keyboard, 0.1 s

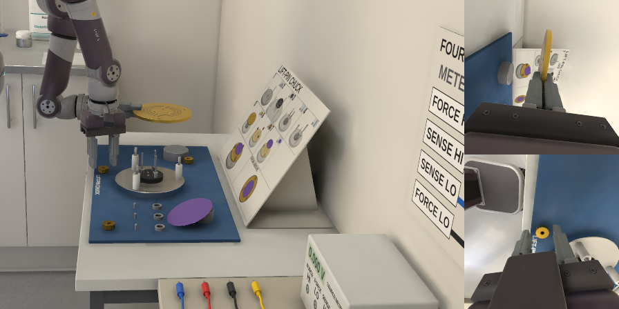R -263 604 1506, 0 100 0, 87 -1 49, 40. L -209 531 1693, 100 0 2, 0 -100 1, 8. Base. Camera 642, 3 35 94, 100 -8 0

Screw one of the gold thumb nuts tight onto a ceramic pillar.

R> f5 s1 L> x8
